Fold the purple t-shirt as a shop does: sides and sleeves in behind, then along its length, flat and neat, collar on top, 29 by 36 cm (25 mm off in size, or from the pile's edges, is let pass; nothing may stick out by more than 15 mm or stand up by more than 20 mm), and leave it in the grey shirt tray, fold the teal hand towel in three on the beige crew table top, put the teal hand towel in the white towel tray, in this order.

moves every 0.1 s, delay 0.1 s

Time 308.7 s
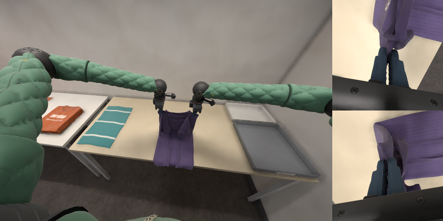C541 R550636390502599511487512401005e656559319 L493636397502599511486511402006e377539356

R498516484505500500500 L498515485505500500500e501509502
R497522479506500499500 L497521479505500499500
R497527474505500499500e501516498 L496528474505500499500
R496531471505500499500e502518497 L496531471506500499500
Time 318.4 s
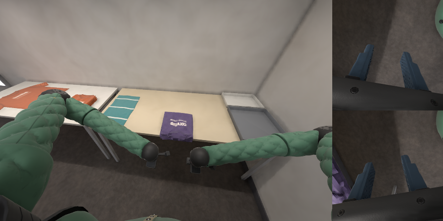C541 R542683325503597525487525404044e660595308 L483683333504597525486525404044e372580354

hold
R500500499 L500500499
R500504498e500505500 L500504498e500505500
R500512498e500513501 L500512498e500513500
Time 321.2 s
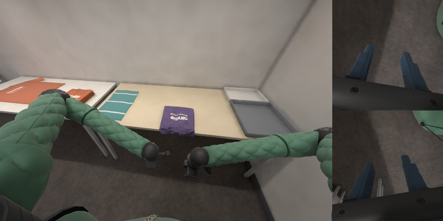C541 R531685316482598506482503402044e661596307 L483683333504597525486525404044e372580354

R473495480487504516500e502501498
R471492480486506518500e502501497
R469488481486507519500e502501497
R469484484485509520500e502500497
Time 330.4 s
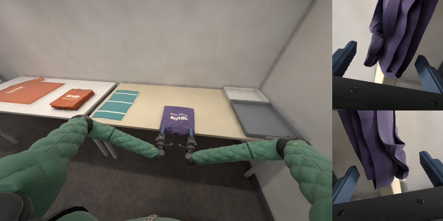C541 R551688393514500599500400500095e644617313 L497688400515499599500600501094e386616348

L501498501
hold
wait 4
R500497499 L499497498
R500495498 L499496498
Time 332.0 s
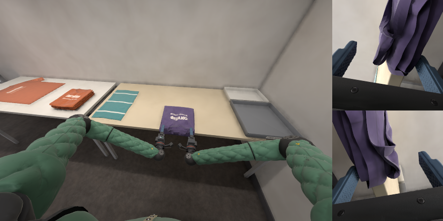C541 R550685391514500599500400500094e645616312 L496685398515500599500600500094e384615348

R499493493 L499493493
R500492494e500495503 L499492494
R499492495e500495503 L500492494
R499491496 L500492495
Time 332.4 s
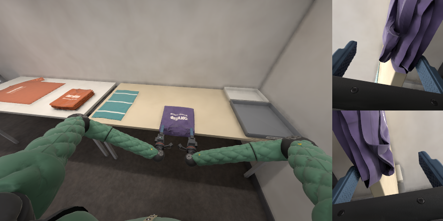C541 R550683388514500599500400500094e646615311 L496682396515500599500600500094e383614348

R499492496 L500492496
R500492497 L500492497
R500492497 L500492497
R500492498 L499493498
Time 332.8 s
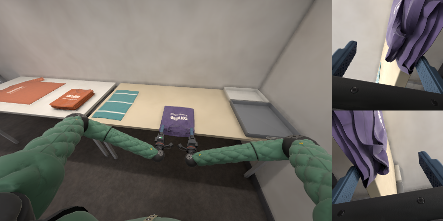C541 R550680387514500599500400500095e647614311 L496680395515500599500600500094e382613348

R499494498 L499494499
R499495499 L500495499
hold
hold
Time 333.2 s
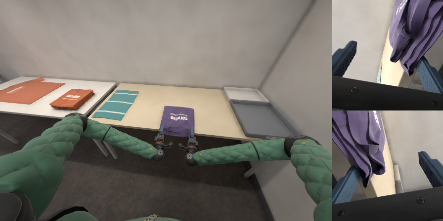C541 R550678387514500599500400500095e648613311 L496678394515500599500600500094e381612348

hold
R501498501 L500498501
R501498504 L500498504
R501498507 L501497507
R501498508 L501498508e505497504
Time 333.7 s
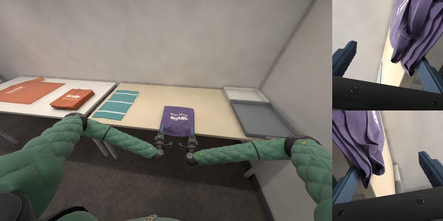C541 R550678388514500599500400500095e648613311 L496678395515499599500600501094e381612348

R501498507 L501498507e505496505
R501498505 L501498505
R500498502 L501498502
hold
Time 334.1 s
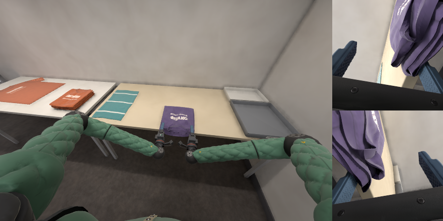C541 R551677391514500599500400500095e648612312 L496677398515499599500600500094e382610349

L500498499
hold
hold
R500497500499500500500 L500497499499500500500
R500495500498500500500e499495504 L500495499
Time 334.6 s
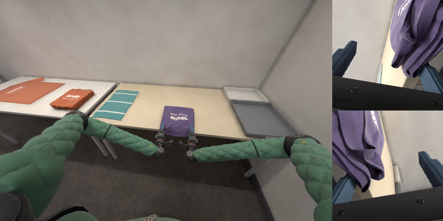C541 R551677391514500599500400500095e648612312 L496677398515500599500600500094e382610349

R500493499498500500500e500493504 L500493499498500500500
R500492499497500500500 L499493499497500500500
R500493498 L499493499497500500500
R500494499498500500500 L500494499
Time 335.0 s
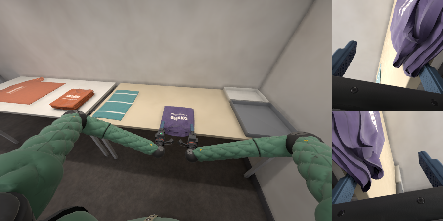C541 R551675391514504599500400504095e649609312 L496675398515503599500600497094e381609349

R500496501 L501496501499500501500
R501498504 L501498503
R501499506 L501499506500500500500
R501499508 L501499508
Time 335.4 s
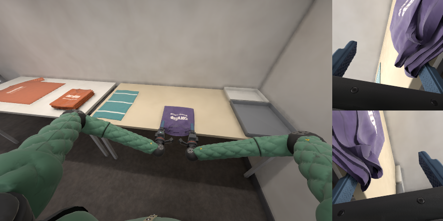C541 R551674392514505599500400505095e649608312 L497674400515505599499600495094e380608349

R501498508 L501498509
R501498508 L501498508
R501498507 L501498507
R501499505 L501499505e506498504
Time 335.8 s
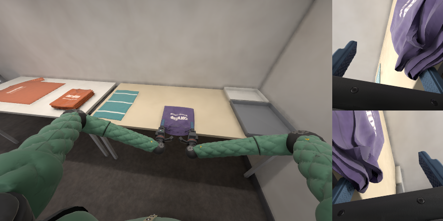C541 R551674396514505599500400505095e649608313 L497674403515504599500600496094e381607350

hold
L500498500
hold
hold
hold
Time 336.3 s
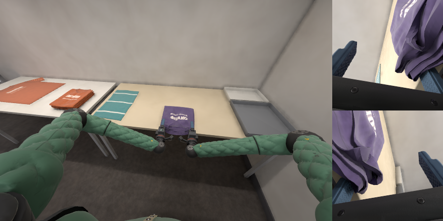C541 R551674397514505599500400505095e649608313 L497674404515504599500600496094e381606350

R500499499500500500490 L500500499500500500490
R500501499500500500479 L500501499500500500479
R500503499e496501504 L500503499
R499504499500500500489 L500503499500500500485
R499503499 L500504499
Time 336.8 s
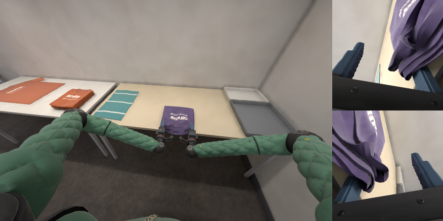C541 R551675397514505599500400505074e648608313 L497675404515505599500600495073e381607350

R500504499500500500490 L500504499500500500490
R500504499 L500504499
R500504499500500500489 L500504499500500500489
R500504499 L500504499
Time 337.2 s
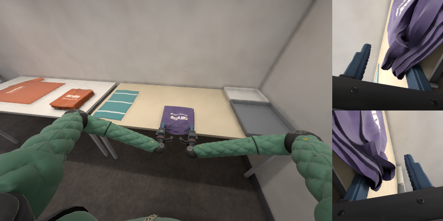C541 R551677397514505599500400505053e648609313 L497677404515505599500600495053e382608350

R500505499500500500490 L500505499500500500490
R499505499 L500505499
R499504499500500500490 L500504499500500500490
R500504499 L500504499e507502502
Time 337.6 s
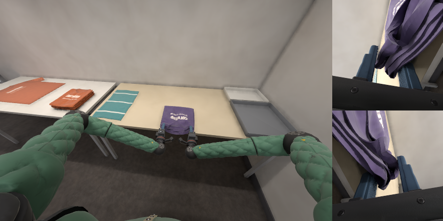C541 R551679397514505599500400505032e647610313 L497679404515505599500600495032e382610350

R500504499500500500490 L500504499501500500490
R500505499 L500504499
R500505499500500500494 L500505499500500500494
R500504499501500500494 L500504500500500500494
